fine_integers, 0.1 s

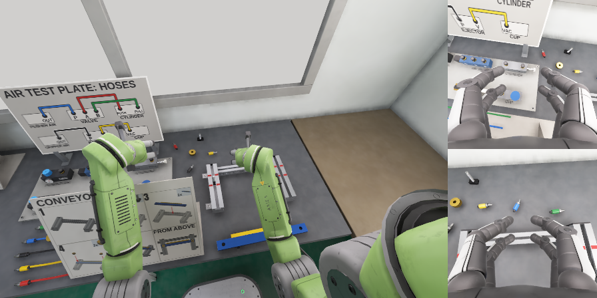R 562 -185 101, 64 -6 -76, -8 -100 1, 28, tips 18 -22 147, 18 22 147, -18 22 147, -18 -22 147. L 560 193 220, 65 5 -76, 8 -100 1, 60, tips 18 38 146, 18 -38 147, -18 -38 147, -18 38 147. Base. Camera 106 -4 744, 61 -13 -78, -20 -98 1
56204,-18455,10099,29162,-1160,10666,2775,1842,-2189,14707,1842,2186,14669,-1842,2186,14669,-1842,-2185,14670,56046,19285,22009,-29260,-1232,-10753,5985,1842,3787,14640,1843,-3798,14706,-1842,-3774,14669,-1842,3782,14671,0,0,0

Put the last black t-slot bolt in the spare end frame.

56253,-18987,9932,29215,-1179,10669,2853,1842,-2188,14711,1842,2218,14678,-1842,2218,14678,-1842,-2217,14679,56117,18664,22094,-29210,-1208,-10730,5939,1842,3767,14637,1842,-3767,14703,-1842,-3802,14671,-1842,3804,14670,-43,-6,14
